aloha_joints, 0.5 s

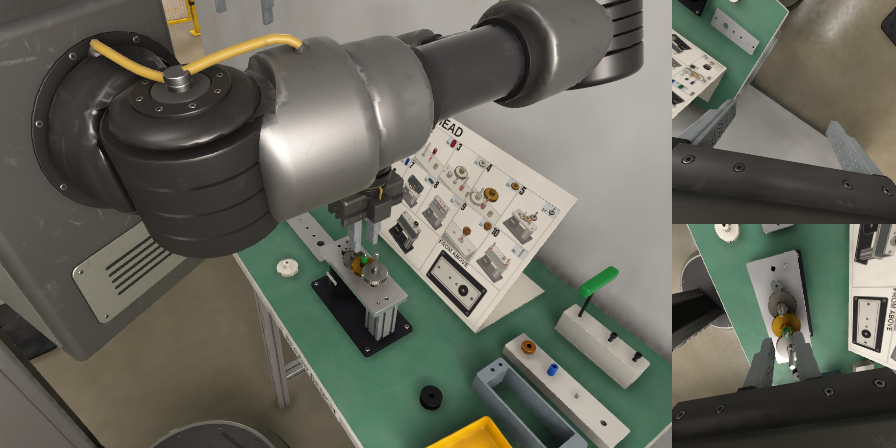R joints 95 29 -118 128 -67 -12 -60, 387 -209 1012, 0 0 -100, 91 -41 0, 24. L joints 118 18 -110 81 -84 28 150, 582 189 1255, 0 0 -100, 0 100 0, 110. Torso joints 892. Base. Camera -92 -473 1554, 61 41 -68, 55 -83 0
[2.057, 0.315, -1.921, 1.414, -1.463, 0.485, 2.613, 1.00, 1.651, 0.514, -2.053, 2.240, -1.174, -0.208, -1.053, 0.22, 0.892, 0.000, 0.000, 0.000]

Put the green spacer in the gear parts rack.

[2.058, 0.312, -1.922, 1.410, -1.464, 0.486, 2.612, 1.00, 1.605, 0.515, -2.066, 2.203, -1.161, -0.249, -1.091, 0.22, 0.892, 0.000, 0.000, 0.000]
